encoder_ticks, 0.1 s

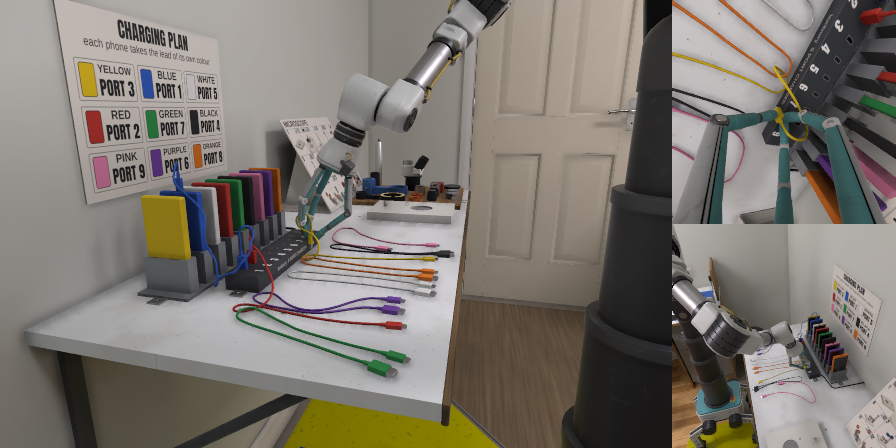R joints 57 56 -109 104 24 -43 85, 543 -263 43, 40 5 -91, 91 -3 40, 5, tips 0 -18 199, 5 0 200, -3 2 201. Torso joints 520. Base. Camera 214 562 286, 30 -92 -25, -95 -30 -2
2699,2685,808,3234,2323,1555,3017,5,0,-18,199,5,0,200,-3,2,201,520,0,0,2048

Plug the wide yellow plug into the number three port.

2696,2690,809,3241,2318,1553,3018,7,0,-9,197,-8,-4,195,10,-6,195,520,0,0,2048
